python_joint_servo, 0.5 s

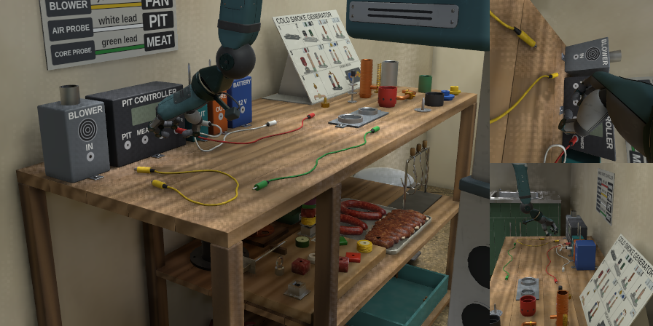R joints -27 67 105 -42 -46, 576 246 863, 51 -23 -83, 47 88 4, 14, tips 17 26 106, 17 67 107, 6 43 74. Torso joints 803. Base. Camera -511 832 1192, 78 -55 -30, -58 -81 -2
arm.servo_j([-0.469, 1.166, 1.836, -0.740, -0.808])
arm.gripper.move(0.014)
arm.move_thumb(0.017, 0.026, 0.106)
arm.move_index(0.017, 0.067, 0.107)
arm.move_middle(0.006, 0.043, 0.074)
torso.move(0.803)
base.move(0.000, 0.000, 0.000)

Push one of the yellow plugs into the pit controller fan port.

arm.servo_j([-0.617, 1.265, 1.873, -0.974, -0.949])
